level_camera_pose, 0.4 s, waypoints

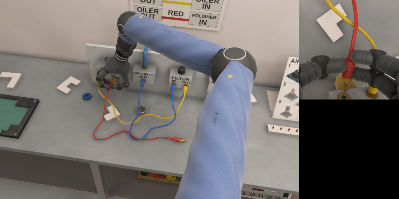R -151 868 843, -32 95 -2, -95 -32 5, 7, tips 0 -15 157, 15 12 159, -15 15 160. Base. Camera 1883, 3 75 66, 100 -3 0
R462717461468595498405468505007t500500500i500500500m500500500 B500500500

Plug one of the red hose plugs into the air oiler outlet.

R463717463467594495406468505000t500521486i500484491m500479488
